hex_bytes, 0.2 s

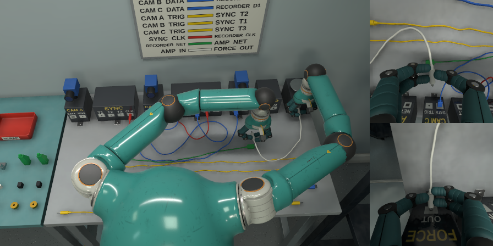R 437 1099 819, 0 100 -1, -100 0 -4, 4, tips 0 -13 129, 12 8 130, -12 10 130. L 225 1042 665, 0 100 0, -100 0 -4, 5, tips 0 13 129, 12 -9 130, -12 -9 130. Base. Camera 1913, -2 81 58, 100 3 0

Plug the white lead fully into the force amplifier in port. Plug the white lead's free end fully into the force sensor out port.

7E18097FF800800800FFF800800800800800800800800800800800800800800800FFF800800800800800800800800800800800800
